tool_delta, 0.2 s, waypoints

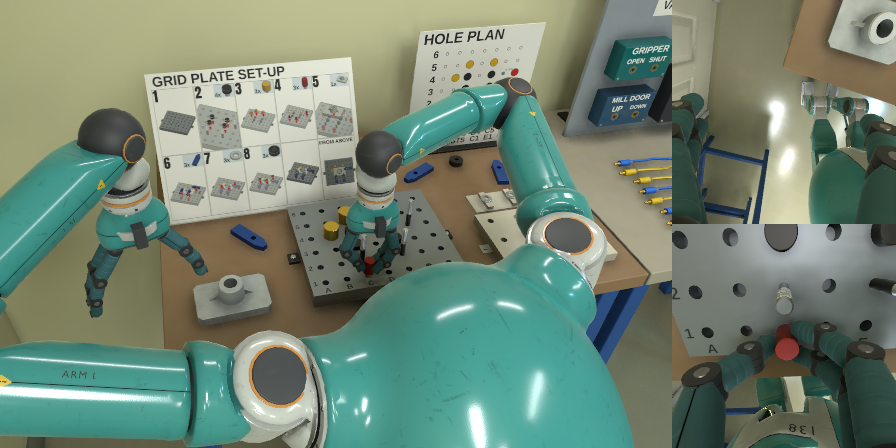R 82 727 744, 0 100 1, 97 0 26, 10, tips 0 -14 145, 12 14 147, -12 12 146. L -243 598 560, 0 100 0, 87 1 49, 126, tips 0 75 145, 12 -74 147, -12 -74 147. Base. Camera 787, 2 65 76, 100 -3 0

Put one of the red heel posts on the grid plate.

R500500506500500500490t500511496i500489496m500494498 B500500500
